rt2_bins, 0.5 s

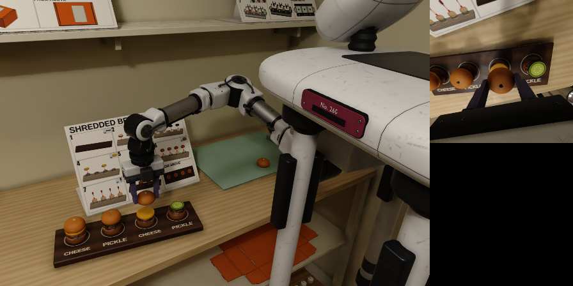R 452 428 112, -1 0 -100, 14 -99 0, 54. Base. Camera -354 518 673, 84 -32 -43, -35 -94 2

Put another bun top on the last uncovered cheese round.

0 125 131 120 128 128 128 138 128 128 128
